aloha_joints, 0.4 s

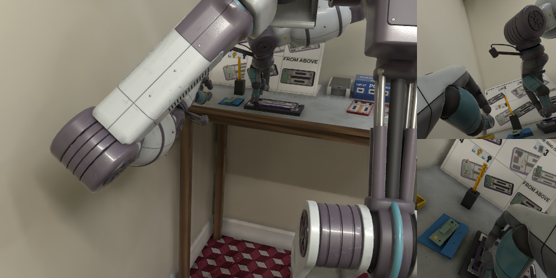R joints 111 -2 -111 97 -131 88 -60, 610 250 845, 0 0 -100, 98 -20 0, 0, tips 25 43 133, 27 73 135, 9 55 81. L joints -15 36 15 118 24 24 27, 519 407 887, 88 -31 -36, -41 -10 -91, 0, tips 22 -45 154, 25 -71 155, 9 -55 93. Torso joints 463. Base. Camera -817 214 1254, 92 13 -37, 15 -99 3
[-0.259, 0.636, 0.262, 2.059, 0.424, 0.425, 0.471, 0.00, 0.022, -0.045, 0.154, 0.025, -0.071, 0.155, 0.009, -0.055, 0.093, 1.935, -0.039, -1.931, 1.701, -2.283, 1.529, -1.049, 0.00, 0.025, 0.043, 0.133, 0.027, 0.073, 0.135, 0.009, 0.055, 0.081, 0.463, 0.000, 0.000, 0.000]

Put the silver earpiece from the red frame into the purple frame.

[-0.258, 0.636, 0.265, 2.062, 0.425, 0.423, 0.472, 0.00, 0.022, -0.045, 0.154, 0.024, -0.071, 0.156, 0.009, -0.055, 0.093, 1.886, -0.025, -1.883, 1.698, -2.329, 1.570, -1.085, 0.00, 0.025, 0.046, 0.132, 0.028, 0.070, 0.134, 0.009, 0.055, 0.081, 0.461, 0.000, 0.000, 0.000]
